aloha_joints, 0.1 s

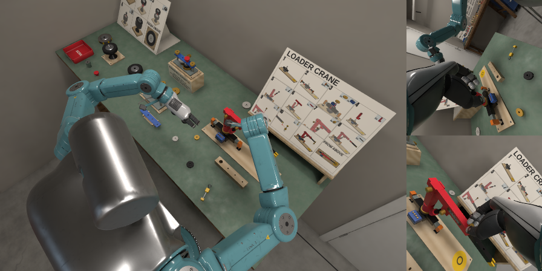R joints 74 14 -58 89 39 -87 45, 577 -24 219, 2 2 -100, 97 25 3, 4, tips 16 37 124, 24 56 125, 6 56 126. L joints 46 62 -35 125 89 -60 -42, 430 184 216, 38 -12 -92, -7 98 -16, 30, tips 15 -24 124, 23 -69 126, 6 -69 126. Torso joints 350. Base. Camera 78 -275 1043, 35 39 -85, 74 -68 0
[0.809, 1.088, -0.614, 2.190, 1.556, -1.039, -0.737, 0.31, 0.015, -0.024, 0.124, 0.023, -0.069, 0.126, 0.006, -0.069, 0.126, 1.299, 0.246, -1.018, 1.548, 0.684, -1.510, 0.780, 0.04, 0.016, 0.037, 0.124, 0.024, 0.056, 0.125, 0.006, 0.056, 0.126, 0.350, 0.000, 0.000, 0.000]

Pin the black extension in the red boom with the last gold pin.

[0.810, 1.087, -0.615, 2.189, 1.556, -1.039, -0.737, 0.31, 0.015, -0.024, 0.124, 0.023, -0.069, 0.126, 0.006, -0.069, 0.126, 1.298, 0.246, -1.019, 1.546, 0.684, -1.509, 0.780, 0.05, 0.016, 0.036, 0.124, 0.024, 0.057, 0.125, 0.006, 0.057, 0.126, 0.350, 0.000, 0.000, 0.000]
